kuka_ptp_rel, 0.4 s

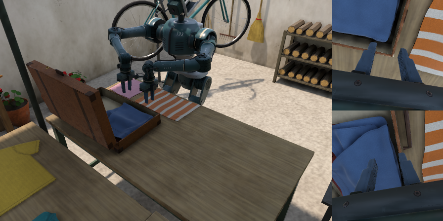R joints 97 20 -104 84 -86 78 -26, 513 -64 164, 6 0 -100, -100 2 -6, 38. L joints 91 31 -95 89 88 -84 -33, 514 131 162, 5 0 -100, -100 2 -5, 40. Torso joints 376. Base. Camera 1494 1093 1013, -63 -54 -56, -64 77 -2

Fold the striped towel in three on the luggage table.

R: PTP_REL {A1 -0.05, A2 0.19, A3 0.20, A4 -0.04, A5 0.38, A6 0.15, A7 -0.27}
R: GRIP(41.2)
L: PTP_REL {A1 0.03, A2 0.08, A3 0.05, A4 0.31, A5 -0.02, A6 -0.07, A7 0.23}
